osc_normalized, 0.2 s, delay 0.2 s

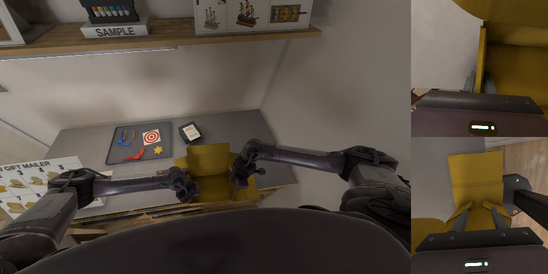R 318 -198 882, 0 0 -100, -100 4 0, 54. L 328 44 823, 26 1 -97, -5 -100 -2, 20. Base. Head -9 54. Camera 126 -12 1587, 57 -9 -82, -15 -99 0

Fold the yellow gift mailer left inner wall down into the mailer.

[0.000, 0.000, 0.000, 0.000, 0.000, 0.000, 0.02, -0.001, 0.000, 0.022, 0.028, -0.003, 0.001, 0.56, 0.000, 0.000, 0.000, 0.000, 0.000]
